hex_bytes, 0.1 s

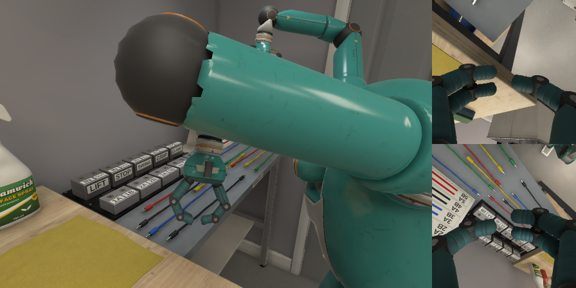R 144 84 918, -15 98 -11, 35 -5 -94, 16, tips 0 -17 129, 12 16 130, -12 16 130. L -31 323 421, -13 92 -37, 97 19 14, 16, tips 0 17 130, 12 -16 130, -12 -16 130. Base. Camera 1262, 1 33 94, 100 -3 0

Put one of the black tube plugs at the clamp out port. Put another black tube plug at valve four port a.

80B8008277D87B1688E06800800800800800800800800800800800800800800800DEC800800800800800800800800800800800800
